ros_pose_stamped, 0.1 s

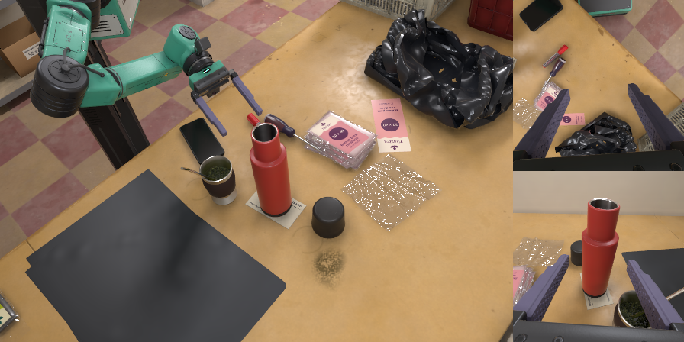R 407 -418 212, 53 -76 -36, -82 -57 0, 80. L 444 -78 394, 0 0 -100, 0 100 0, 80. Camera 517 -1057 856, -9 61 -79, 99 -1 -12
right_pose: {position: {x: 0.4073, y: -0.4183, z: 0.2115}, orientation: {x: 0.731, y: -0.382, z: 0.502, w: 0.261}}
right_gripper: {position: 0.0800}
left_pose: {position: {x: 0.4444, y: -0.0780, z: 0.3936}, orientation: {x: 0.001, y: -1.000, z: -0.001, w: 0.001}}
left_gripper: {position: 0.0800}

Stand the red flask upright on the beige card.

finished: true
